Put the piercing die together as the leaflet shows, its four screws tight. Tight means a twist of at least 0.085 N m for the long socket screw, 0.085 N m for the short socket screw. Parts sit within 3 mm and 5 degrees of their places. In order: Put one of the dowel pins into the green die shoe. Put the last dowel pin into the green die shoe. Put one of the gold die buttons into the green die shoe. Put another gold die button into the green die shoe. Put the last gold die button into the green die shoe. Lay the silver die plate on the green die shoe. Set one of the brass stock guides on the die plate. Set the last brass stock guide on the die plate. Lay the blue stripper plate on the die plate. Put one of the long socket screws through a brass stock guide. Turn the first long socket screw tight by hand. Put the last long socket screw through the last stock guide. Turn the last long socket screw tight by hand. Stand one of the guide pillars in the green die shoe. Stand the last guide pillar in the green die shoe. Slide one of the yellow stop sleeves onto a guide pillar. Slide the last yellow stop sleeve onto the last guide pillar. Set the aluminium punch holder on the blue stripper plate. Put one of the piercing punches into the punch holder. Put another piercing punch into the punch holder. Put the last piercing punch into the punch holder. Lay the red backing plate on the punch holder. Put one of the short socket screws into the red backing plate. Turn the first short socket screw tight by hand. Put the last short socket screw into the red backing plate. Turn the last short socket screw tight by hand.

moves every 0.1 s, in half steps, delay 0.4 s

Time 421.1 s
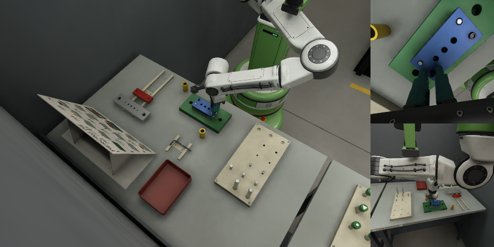C558 R516732415500600500473500596016e587639389

R500500500500392500500
R500500500500392500500e521568546
R500500500499392498500
R500500500499392498500
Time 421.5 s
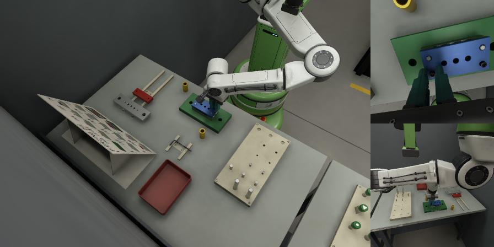C558 R516732415500600500417500556016e594651396

R500500500500392500500
R500500500500392500500e504570558
R500500500499392498500
R501500502499392498500e495544538
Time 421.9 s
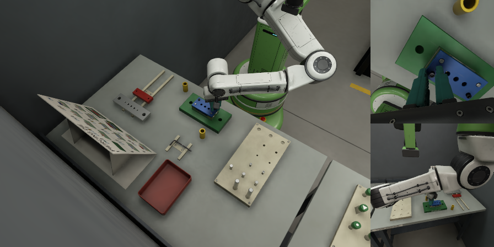C558 R516732415500600500402500479016e598665405

R500498500500392500500e498514513
R500498500500392500500e499504503
R498500501500392500500e498502501
R498500501500392500500e500496496
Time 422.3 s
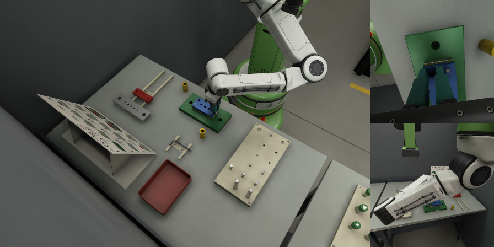C558 R516732415500600500448500415016e599680417

R501500502500392500500e500492493
R501500502500392500500e499504503
R500500500500392500500e499506505
R500500500500392500500e500500500
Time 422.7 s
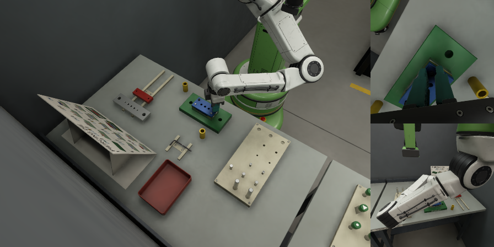C558 R516732415500600500525500403016e599682419

R500498500500392500500e500500500
R500498500500392500500e500504504
R500500500500392500500e501502502
R500500500500392500500e501498497
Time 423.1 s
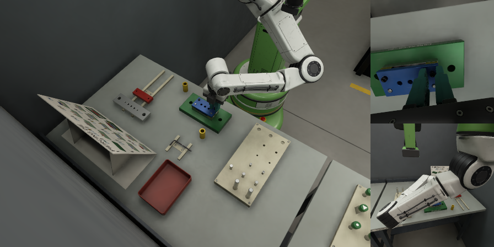C558 R516732415500600500587500451016e599682419

R500500500501392502500e502496496
R498500501501390502500e499518517
R501500502500398500484
R500498500500436500500
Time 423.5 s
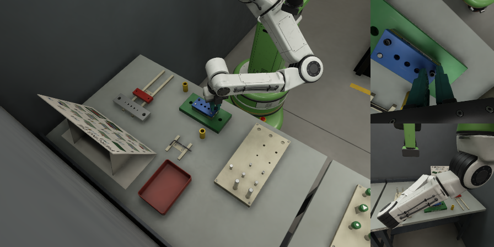C558 R516732415500600500596500529016e598682420

R500498500500476500500
R500500500
R498500501500498500500
hold
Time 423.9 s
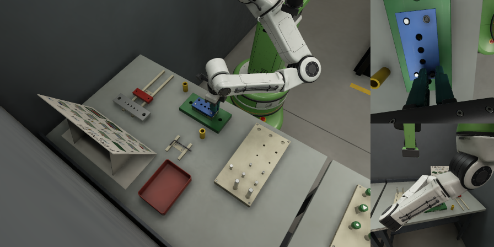C558 R516732415500600500547500588016e598686423

hold
hold
R500500500500544500500
R500500500500590500500e511442444
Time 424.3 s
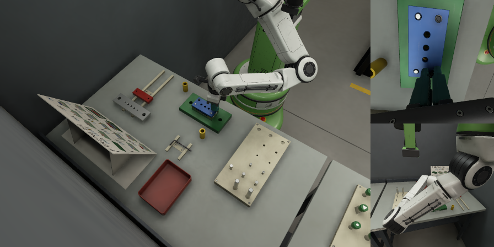C558 R516732415500600500537500593009e597688425

R500500500500608500500
R500500500500608500500
R500500500500610500500e499430440
R500500500500604500500
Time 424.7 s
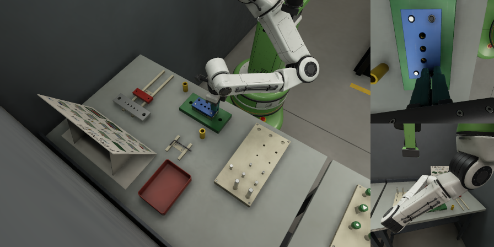C558 R516732415500600500564500577008e598683420

R499500498500578500500
R499500498500552500500
R499500498498538501500
R499500498498536501500
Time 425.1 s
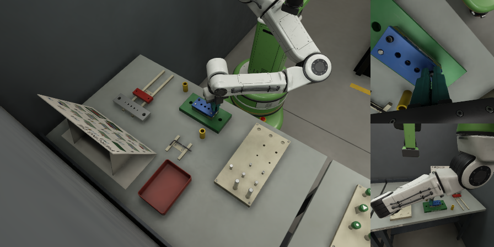C558 R516732415500600500600500508008e599668408

R499500498498536501500e494474483
R499500498500540500500
R499500498500564500500
R499500498498592501500
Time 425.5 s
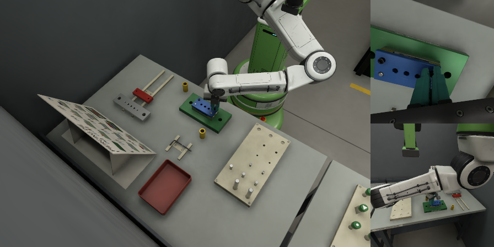C558 R516732415500600500597500474008e598663403

R499500498498606501500e474436460
R499500498498608501500
R499500498500608500500
R499500498500608500500
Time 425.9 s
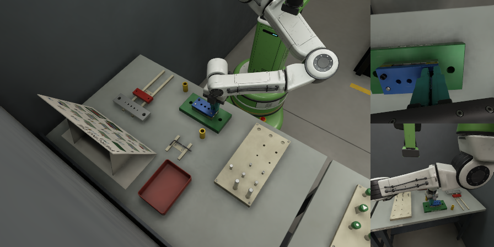C558 R516732415500600501580500440008e596657400

R498500501498608501500e478468483
R498500501498608501500e496496498
R498500501498608501500e504506502
R498500501500608500500e500502500
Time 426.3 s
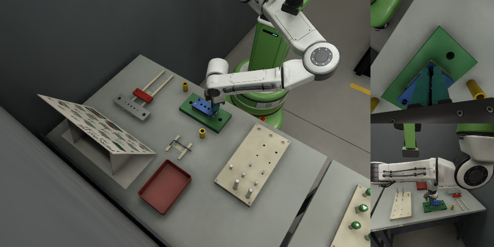C558 R516732415500600501503501400008e588641390

R498500501500610500500e502500499
R498500501500610500500e503504501
R498500501500608500500e503504501
R498500501500608500500e500502500
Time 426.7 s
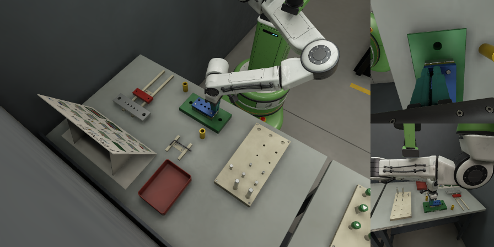C558 R516732415500600500437500422008e588640390

R498500501500608500500e499498498
R500500500500610500500e504504502
R500500500500610500500e504504502
R500500500500608500500e497498499
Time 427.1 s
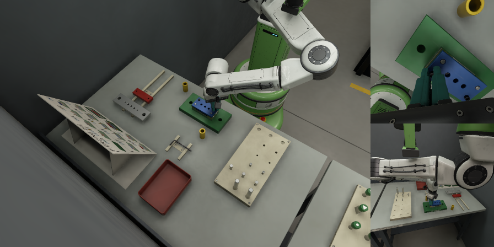C558 R516732415500600500400500502008e587640390

R500500500500608500500e499496498
R500500500500602500510e502496499
R500500500500564500508
hold
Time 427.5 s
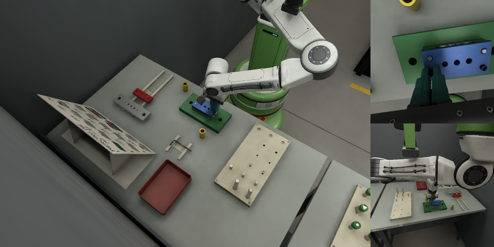C558 R516732415500600499425500566008e587641390

R500500500500504500500
hold
hold
R500500500502492499500
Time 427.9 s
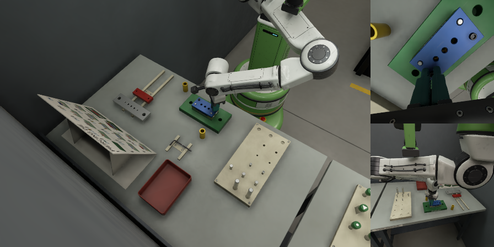C558 R516732415500600500474500597008e587639389

R500500500500454500500
R501498502500414500500
R501498502500396500500e537562534
R500500500500392500500
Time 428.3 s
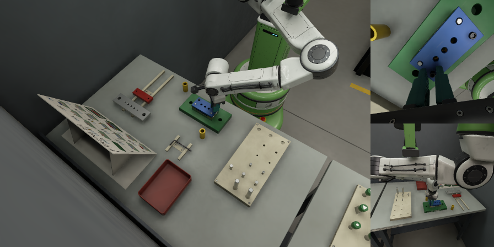C558 R516732415500600500474500597016e587639389

R498500501500392500500
R498500501500392500500
R500500500500392500500e521568546
R500500500499392498500
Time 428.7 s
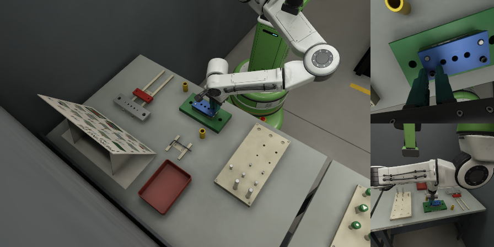C558 R516732415500600500423500564016e592647394

R500500500499392498500
R500500500500392500500
R500498500500392500500e504570558
R500500500499392498500
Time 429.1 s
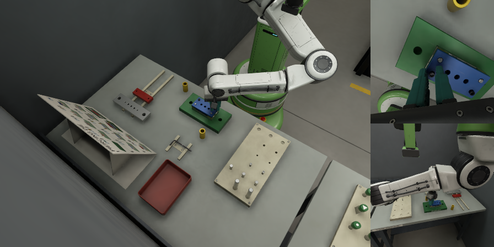C558 R516732415500600500401500488016e597661403

R500500500499392498500e496546540
R500500500500392500500e497520518
R500500500500392500500e499504503
R499500503500392500500e500498496
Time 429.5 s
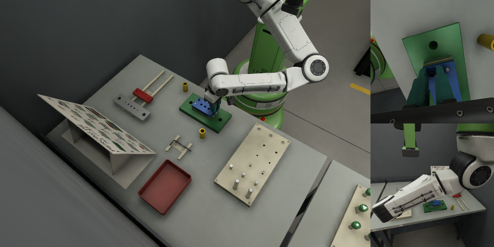C558 R516732415500600500448500415016e599679417

R501498502500392500500e499494494
R500500500500392500500e499504503
R500500500500392500500e499504505
R500500500500392500500e500500500
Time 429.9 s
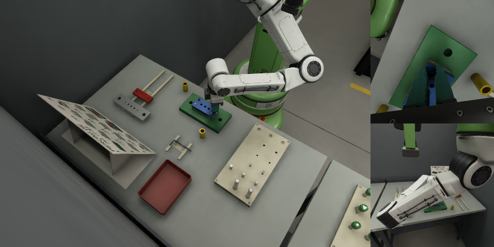C558 R516732415500600500516500401016e599682419

R500500500500392500500e499502503
R500500500500392500500e498504504
R500498500500392500500e500500500
R500498500500396500500e501494495
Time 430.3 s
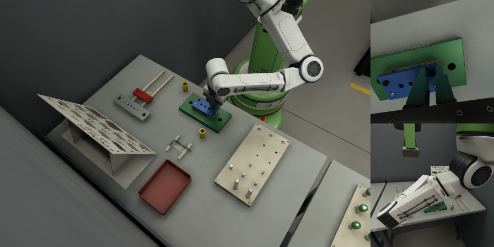C558 R516732415500600500582500443016e599682419

R500500500500420500500e502498499
R501500502500448500500e502498499
R499500503501462502500e501494495
R498498501500466500500
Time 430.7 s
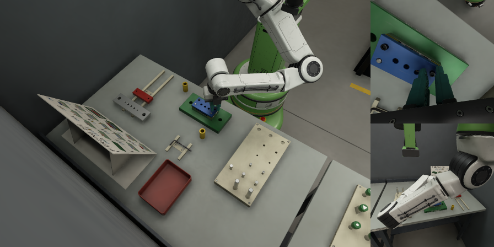C558 R516732415500600500596500528016e598682419

R500498500500464500500
R500500500500460500500e501504506
R500500500500436500500e499508510
R500500500500416500484
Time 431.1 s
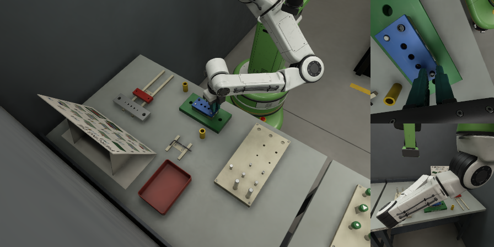C558 R516732415500600500583500555016e599682419

R500500500500436500500
R500498500500472500500
hold
hold
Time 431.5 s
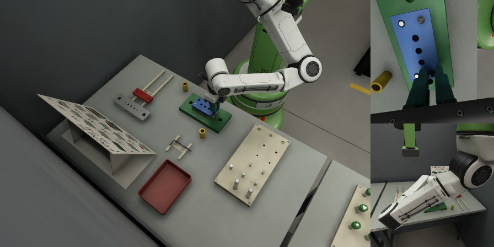C558 R516732415500600500547500588016e598686424

hold
hold
hold
R500500500500546500500e508470467
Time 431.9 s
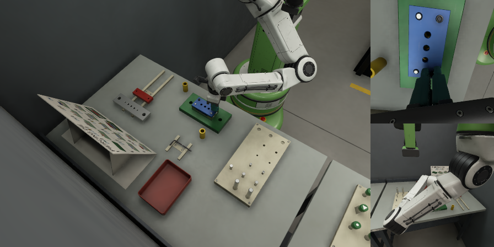C558 R516732415500600500536500593009e597689426

R500500500500590500500
R500500500500608500500
R500500500500608500500e505430439
R500500500500608500500
R499500498500608500500
R499500498500608500500
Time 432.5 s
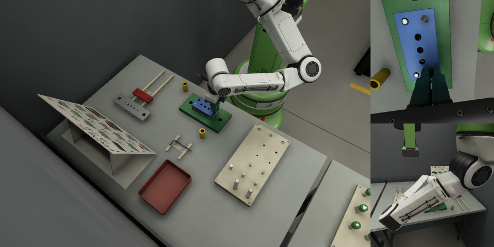C558 R516732415500600500571500570008e599679417

R499500498498608501500e484430449
R499500498498608501500
R499500498498608501500
R499498498500608500500
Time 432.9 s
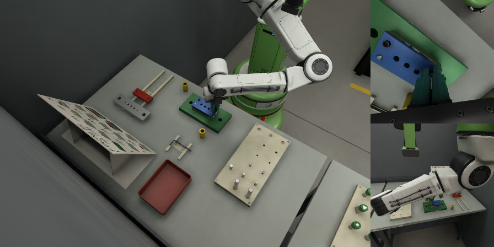C558 R516732415500600500600500507008e599668408

R499498498500608500500e467436461
R497498499498610501500
R497498499498610501500
R497498499498608501500e481468484
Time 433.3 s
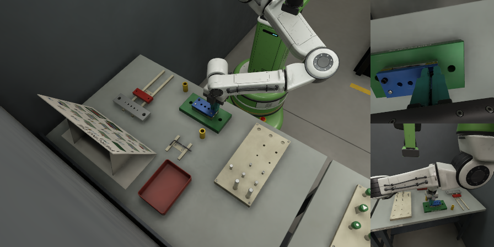C558 R516732415500600500567500426008e593651396

R497498499498608501500e496496498
R498498501500608500500e503504501
R498498501500608500500e497500499
R498498501500608500500e502498499
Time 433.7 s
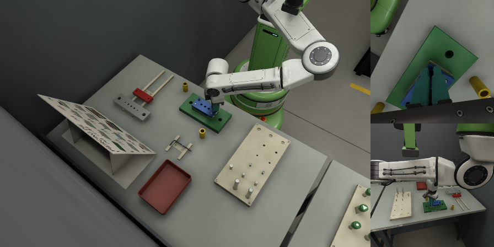C558 R516733415500600500502500400008e588641390

R498498501501610502500e502504503
R498498501501610502500e508506505
R498498501501608502500e504502502
R498498501500608500500e499498498
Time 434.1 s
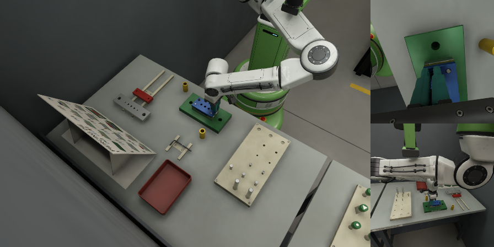C558 R516733415501600500430500429008e587640389

R498498501500604500500e500502500
R500500500500464500500e500500500
hold
hold
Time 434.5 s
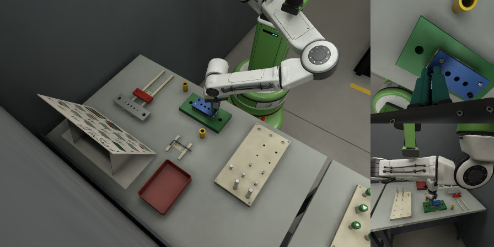C558 R516733415500600500400500501008e588640390

hold
hold
R500500500500518500500e500500500
R500500500500536500500e508510505
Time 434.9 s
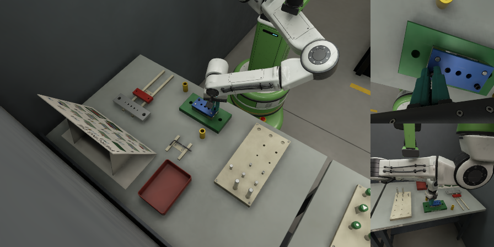C558 R516733415500600500401500511008e587640390

R500500500500542500500
R500500500500540500500e495492496
R500500500500538500500e500500500
R501500502500534500500e511514507
